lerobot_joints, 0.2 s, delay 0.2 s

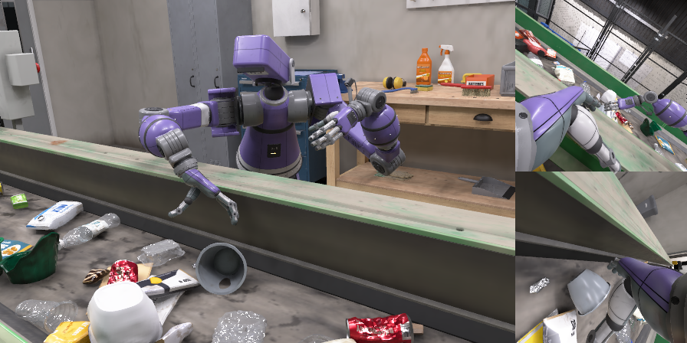R joints 131 50 -99 71 -67 57 97, 670 -280 161, 44 -21 -87, 7 98 -20, 96, tips 15 -35 107, 21 129 108, 4 129 109, -13 130 106. L joints 76 35 -8 123 83 -80 69, 478 61 331, -20 -88 -43, -98 19 6, 96, tips 15 12 123, 21 -106 124, 4 -106 125, -13 -107 122. Torso joints 283. Camera 1839 -234 644, -95 9 -29, 11 99 -6
{"right_j1.pos": 131.4, "right_j2.pos": 50.2, "right_j3.pos": -98.6, "right_j4.pos": 71.1, "right_j5.pos": -67.4, "right_j6.pos": 57.0, "right_j7.pos": 97.3, "right_grip.pos": 100, "right_thumb_x.pos": 15.1, "right_thumb_y.pos": -35.4, "right_thumb_z.pos": 106.8, "right_index_x.pos": 20.9, "right_index_y.pos": 129.0, "right_index_z.pos": 108.0, "right_middle_x.pos": 3.9, "right_middle_y.pos": 129.2, "right_middle_z.pos": 109.3, "right_ring_x.pos": -12.6, "right_ring_y.pos": 130.0, "right_ring_z.pos": 105.6, "left_j1.pos": 76.5, "left_j2.pos": 34.6, "left_j3.pos": -8.4, "left_j4.pos": 123.2, "left_j5.pos": 82.9, "left_j6.pos": -79.6, "left_j7.pos": 68.9, "left_grip.pos": 100, "left_thumb_x.pos": 15.0, "left_thumb_y.pos": 12.0, "left_thumb_z.pos": 123.1, "left_index_x.pos": 21.1, "left_index_y.pos": -105.6, "left_index_z.pos": 124.2, "left_middle_x.pos": 4.0, "left_middle_y.pos": -106.2, "left_middle_z.pos": 125.3, "left_ring_x.pos": -12.6, "left_ring_y.pos": -106.9, "left_ring_z.pos": 121.5, "t1.pos": 283.1}

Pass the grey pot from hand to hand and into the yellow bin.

{"right_j1.pos": 125.6, "right_j2.pos": 51.4, "right_j3.pos": -97.8, "right_j4.pos": 78.0, "right_j5.pos": -67.7, "right_j6.pos": 46.2, "right_j7.pos": 102.1, "right_grip.pos": 100, "right_thumb_x.pos": 15.1, "right_thumb_y.pos": -22.3, "right_thumb_z.pos": 117.4, "right_index_x.pos": 20.9, "right_index_y.pos": 114.9, "right_index_z.pos": 118.1, "right_middle_x.pos": 3.9, "right_middle_y.pos": 115.9, "right_middle_z.pos": 119.5, "right_ring_x.pos": -12.6, "right_ring_y.pos": 116.8, "right_ring_z.pos": 115.7, "left_j1.pos": 76.5, "left_j2.pos": 34.6, "left_j3.pos": -8.4, "left_j4.pos": 123.2, "left_j5.pos": 82.9, "left_j6.pos": -79.6, "left_j7.pos": 68.9, "left_grip.pos": 100, "left_thumb_x.pos": 15.0, "left_thumb_y.pos": 12.0, "left_thumb_z.pos": 123.1, "left_index_x.pos": 21.1, "left_index_y.pos": -105.6, "left_index_z.pos": 124.2, "left_middle_x.pos": 4.0, "left_middle_y.pos": -106.2, "left_middle_z.pos": 125.3, "left_ring_x.pos": -12.6, "left_ring_y.pos": -106.9, "left_ring_z.pos": 121.5, "t1.pos": 283.1}
